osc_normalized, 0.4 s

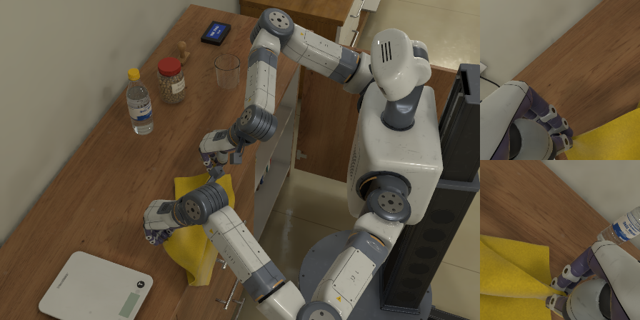R 491 74 871, 4 -1 -100, 98 -19 4, 0, tips 17 40 125, 23 52 126, 8 49 127, -13 47 122, -28 49 109. L 561 306 905, 7 -2 -100, -97 24 -7, 0, tips 15 -41 125, 21 -50 125, 5 -45 124, -12 -47 122, -27 -49 109. Base. Camera 279 1005 1987, 10 -65 -75, -99 -15 0

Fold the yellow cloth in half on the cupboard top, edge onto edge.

[-0.005, -0.039, 0.385, -0.030, -0.144, 0.063, 1.00, 0.000, 0.000, 0.000, 0.000, 0.000, 0.000, 0.000, 0.000, 0.000, 0.000, 0.000, 0.000, 0.000, 0.000, 0.000, -0.050, 0.018, 0.365, -0.025, -0.129, -0.040, 1.00, 0.000, 0.000, 0.000, 0.000, 0.000, 0.000, 0.000, 0.000, 0.000, 0.000, 0.000, 0.000, 0.000, 0.000, 0.000, 0.000, 0.000, 0.000]
